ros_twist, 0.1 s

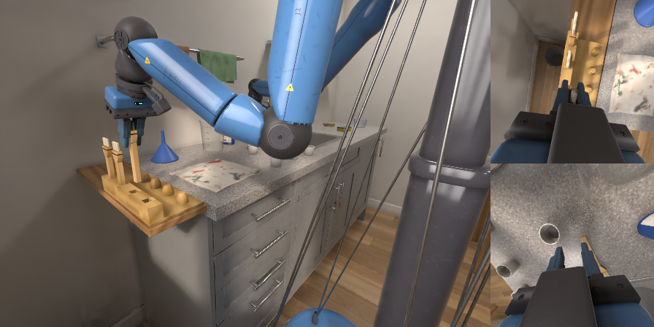R 619 -275 995, -7 18 -98, 98 -16 -10, 35. L 454 361 1083, 42 1 -91, 1 -100 0, 17. Base. Camera -110 573 1199, 64 -70 -31, -74 -68 1

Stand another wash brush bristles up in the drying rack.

right_twist: {linear: {x: 0.051, y: -0.063, z: -0.010}, angular: {x: -0.30, y: -0.13, z: 0.59}}
right_gripper: {position: 0.035}
left_twist: {linear: {x: -0.003, y: 0.022, z: -0.021}, angular: {x: 0.00, y: 0.00, z: 0.00}}
left_gripper: {position: 0.000}
cmd_vel: {linear: {x: 0.000, y: 0.000}, angular: {z: 0.00}}
